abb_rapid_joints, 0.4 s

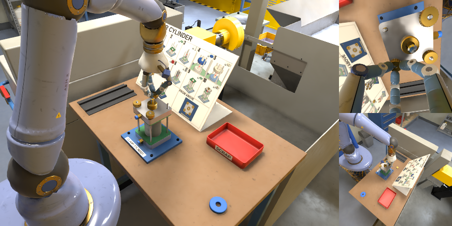R joints 6 15 22 103 -6 63 -111, 472 94 172, 0 0 -100, -64 77 0, 13, tips 0 -13 142, 14 9 145, -12 6 144. Torso joints 514. Base. Camera 1 -407 646, 57 52 -64, 69 -72 3
MoveAbsJ [5.5,15.3,21.6,103.2,-6.3,62.5,-111.2], vmax, fine, tool0;
g_MoveTo 12.6;
Set_thumb [0.0,-13.3,142.5];
Set_index [13.9,8.8,144.6];
Set_middle [-11.9,5.8,143.6];
Set_torso [514.0];
Set_base [0.0,0.0,0.0];

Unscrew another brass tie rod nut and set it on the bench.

MoveAbsJ [5.5,15.3,21.6,103.2,-6.3,62.5,-111.3], vmax, fine, tool0;
g_MoveTo 0.0;
Set_thumb [0.0,-17.3,143.8];
Set_index [11.0,5.7,142.8];
Set_middle [-10.6,5.9,142.6];
Set_base [0.1,-0.1,0.0];
